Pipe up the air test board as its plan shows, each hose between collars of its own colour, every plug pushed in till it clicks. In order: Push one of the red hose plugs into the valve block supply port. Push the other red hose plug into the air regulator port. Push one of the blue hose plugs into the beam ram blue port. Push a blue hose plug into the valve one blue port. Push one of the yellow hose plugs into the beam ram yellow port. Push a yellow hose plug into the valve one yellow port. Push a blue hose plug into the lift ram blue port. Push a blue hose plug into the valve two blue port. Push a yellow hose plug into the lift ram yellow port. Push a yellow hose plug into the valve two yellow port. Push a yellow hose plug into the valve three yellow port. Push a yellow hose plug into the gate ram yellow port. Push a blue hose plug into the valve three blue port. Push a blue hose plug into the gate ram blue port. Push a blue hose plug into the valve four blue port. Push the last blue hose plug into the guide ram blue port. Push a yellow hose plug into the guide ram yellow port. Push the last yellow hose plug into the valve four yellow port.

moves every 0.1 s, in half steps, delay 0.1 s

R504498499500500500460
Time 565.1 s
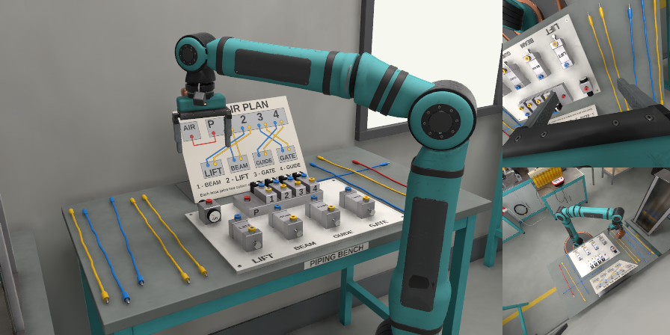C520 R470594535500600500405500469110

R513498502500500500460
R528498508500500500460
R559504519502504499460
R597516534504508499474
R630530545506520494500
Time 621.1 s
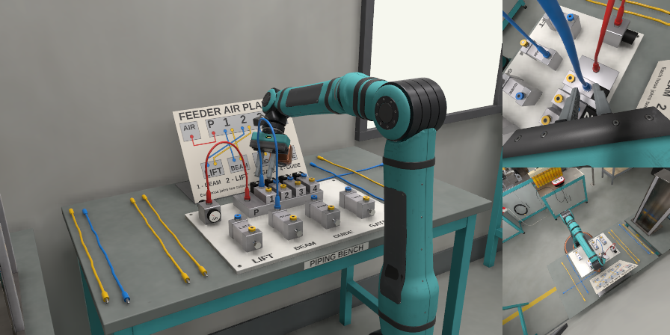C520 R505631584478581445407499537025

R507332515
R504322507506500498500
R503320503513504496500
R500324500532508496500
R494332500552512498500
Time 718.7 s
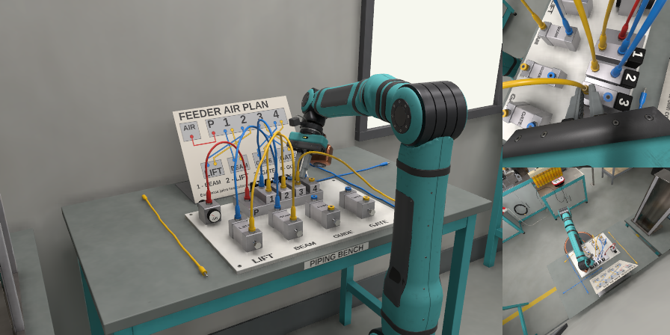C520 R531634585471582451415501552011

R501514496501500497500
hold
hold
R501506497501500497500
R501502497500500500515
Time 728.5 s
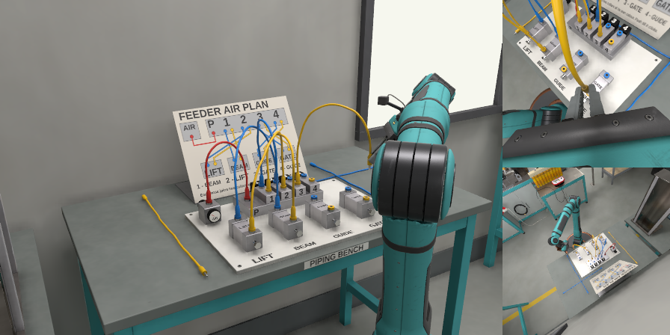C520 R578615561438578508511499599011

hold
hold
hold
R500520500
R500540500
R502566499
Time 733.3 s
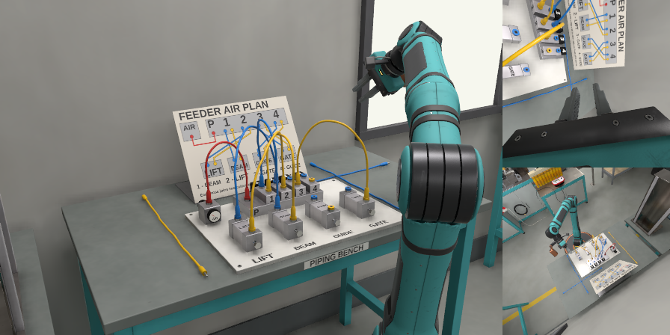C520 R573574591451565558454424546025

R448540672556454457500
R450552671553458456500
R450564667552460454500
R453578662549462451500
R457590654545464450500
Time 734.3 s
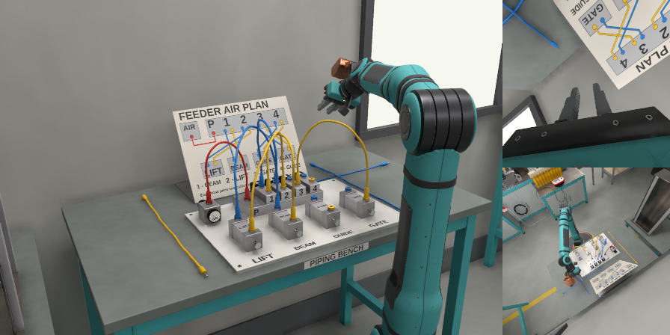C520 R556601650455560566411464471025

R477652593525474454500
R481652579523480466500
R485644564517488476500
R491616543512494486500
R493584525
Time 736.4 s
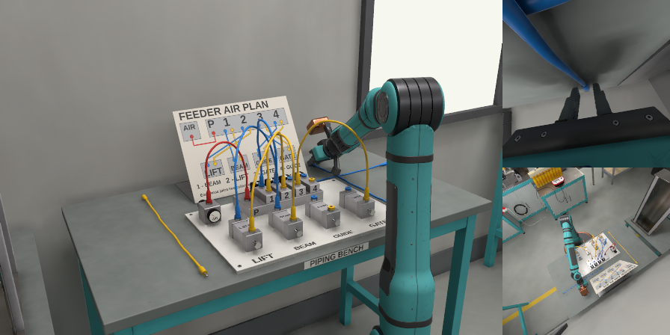C520 R551655672462561569413500452025

hold
hold
R499498498500500500474
hold
hold
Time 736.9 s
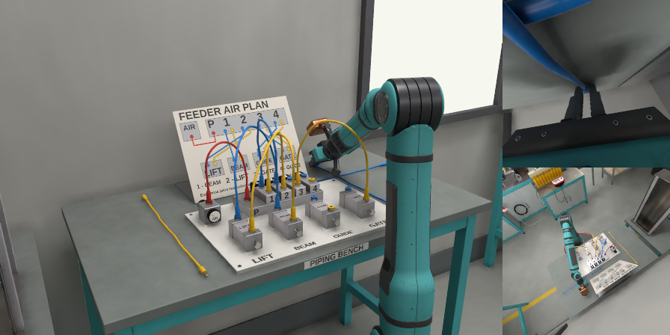C520 R551655672462561569413500452012

hold
R499492498
R499480498
R499458498
R501430497
R501416497
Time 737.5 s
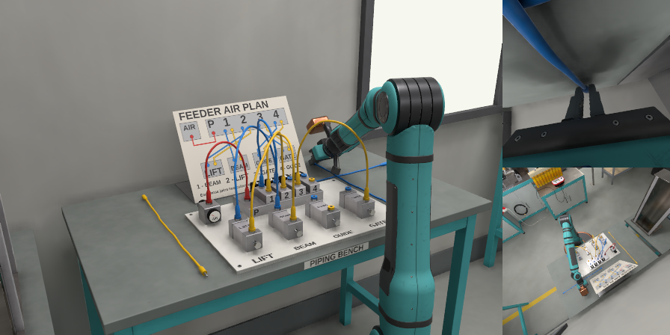C520 R551652672462562569413500452011

R501414497
R499430498
hold
R499476498
hold
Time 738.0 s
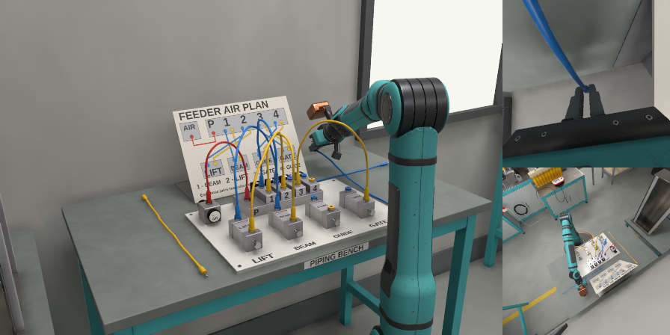C520 R551640672462562569413500452011

hold
hold
hold
hold
hold
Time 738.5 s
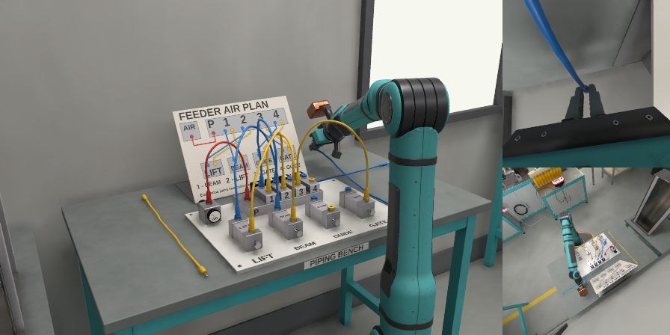C520 R551639672462561569412500452011

R508480504
R521460512
R545428530495502504500
R571404547492504507500
R591382563486508515500
R604372570483512520500
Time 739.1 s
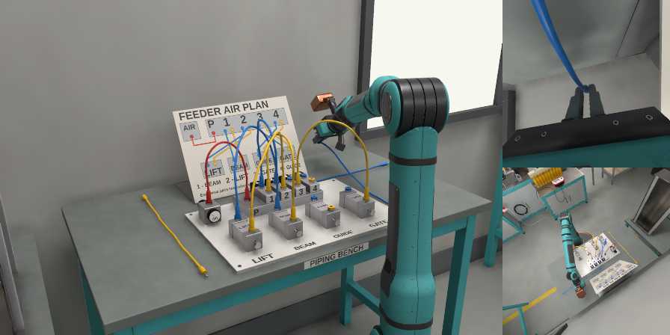C520 R558630676461562568412497452011

R608368575481518527500
R610366576484524530500
R608362577488530535500
R605358578493534536500
R598352576496536535500
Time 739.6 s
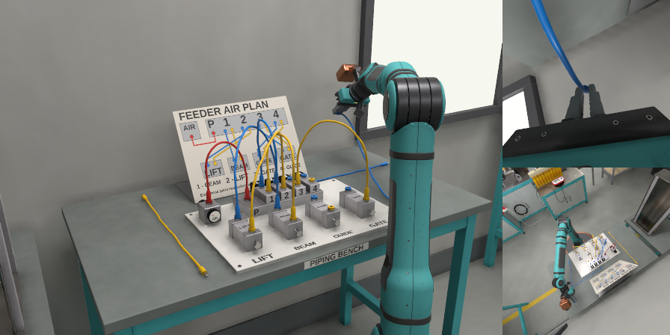C520 R578605691458562566409476466011

R581350571498532534500
R543362549495524529500
R495382523490514526500
R434420483477504526500
R384456447464496526500
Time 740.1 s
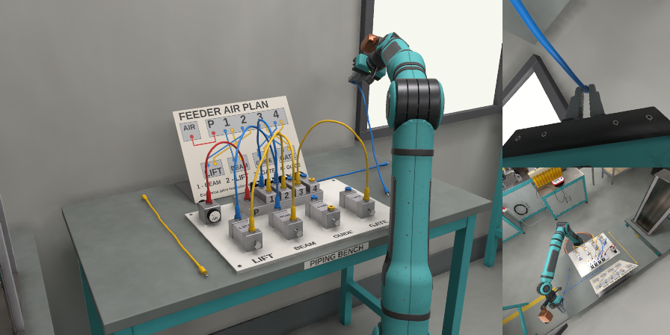C520 R588581701458557570412456483011

R355492414450494527500
R343516395441494525500
R344532380434496523500
R350542371430496518500
R359550360425498514500
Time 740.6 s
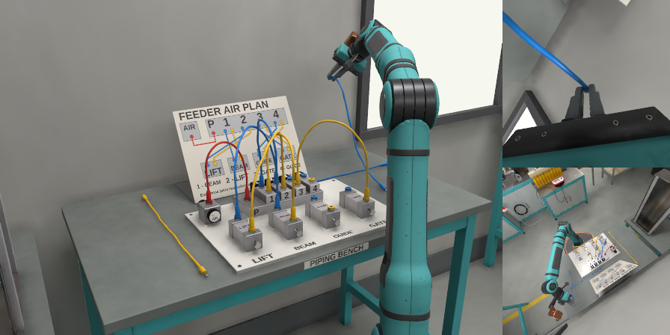C520 R565580688447567552420440496011

R367556353421500508500
R381558343416500501500
R392558333412500494500
R409560325408500487500
R421558319405500480500
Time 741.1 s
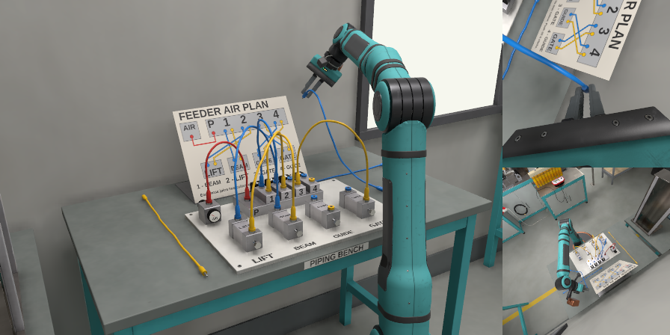C520 R539591659443582511424443530011

R437558314407502473500
R450556310412504467500
R462556308422506466500
R473556309437508468500
R482558313454506473500
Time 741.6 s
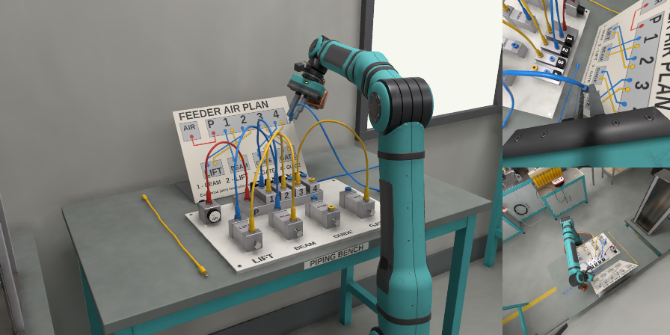C520 R528602625456583465419480555011

R492556322469506481500
R498552354481502487500
R501544392
R503530436
hold
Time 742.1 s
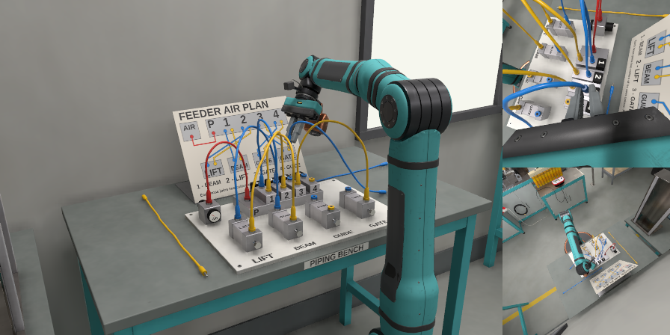C520 R526611598464580452420499559011

hold
hold
hold
hold
hold
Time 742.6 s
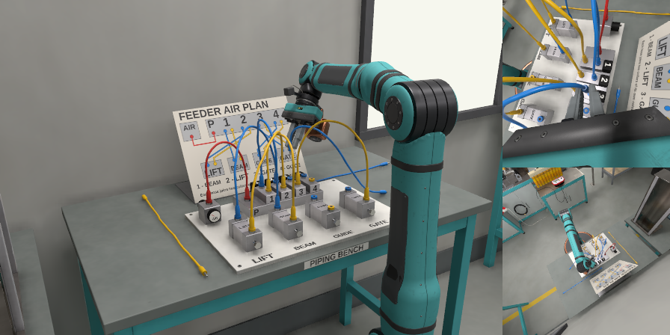C520 R526613594464580452419500559011

hold
hold
hold
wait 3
R501518497
R501540497
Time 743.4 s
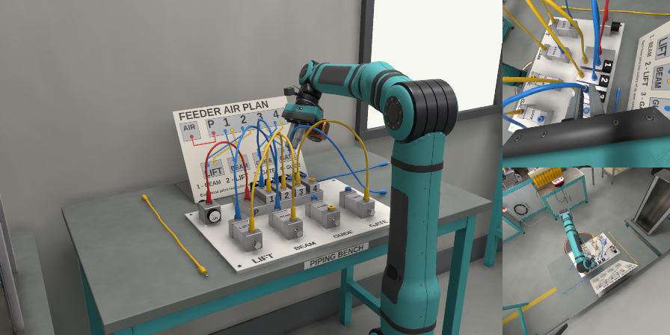C520 R526614594464580452419500559011

R501564497
R502576499
R502574499
R502564499
R501546497
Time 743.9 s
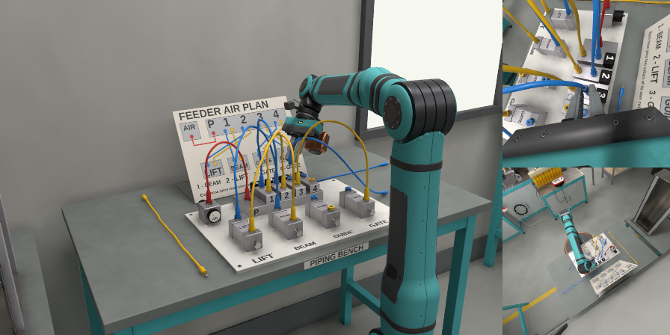C520 R527625594464580451419500559011

R499532498
R499524498
R499520498
R499522498502500499500
R501524496
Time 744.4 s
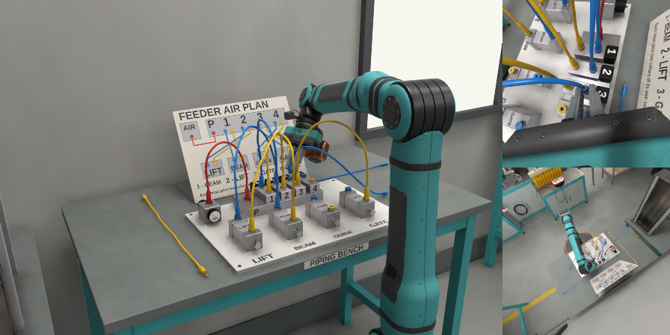C520 R526632594464580451419500559011

R499528498503502497500
R499530496505502496500
R499526496
R499522496503500497500
hold
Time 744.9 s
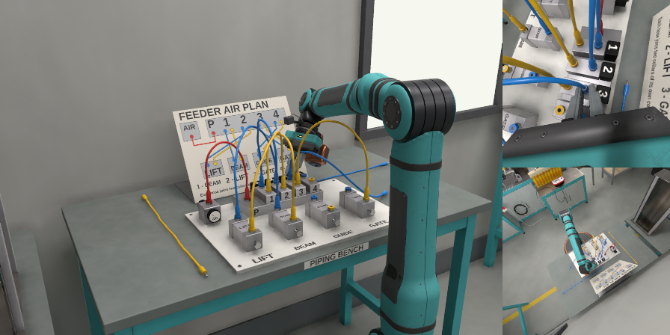C520 R526635594465581453420500560011

hold
hold
hold
hold
hold
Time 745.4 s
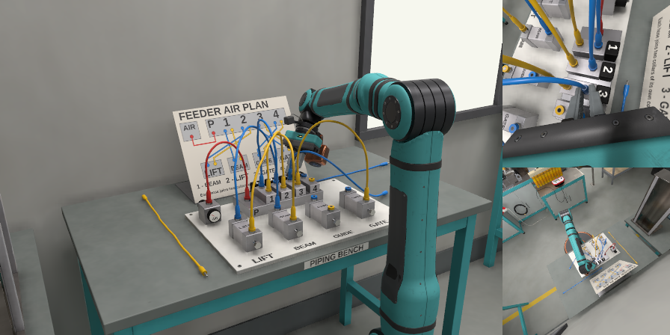C520 R526635594465581452420500560011

R499508498502500499500
R499502498502500499514
hold
hold
R501492497
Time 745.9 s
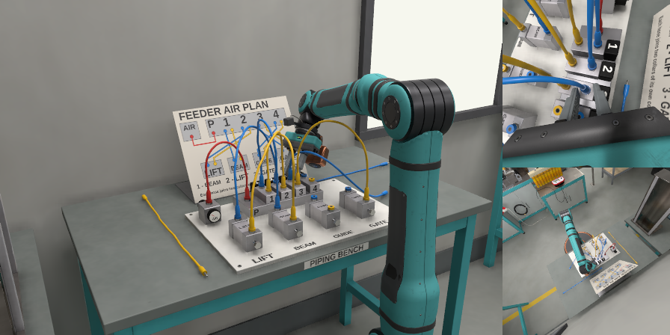C520 R526636594465581453420500560025

R504492499
R506480506
R512462513
R517426520
R525394526
